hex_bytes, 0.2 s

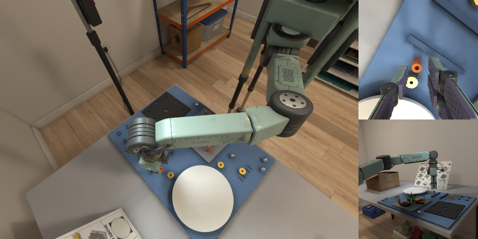R -97 588 169, 1 100 1, 22 -1 97, 28. Base. Camera 666, -4 85 52, 100 4 0

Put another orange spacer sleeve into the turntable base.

8097FA831800800800C49800800800
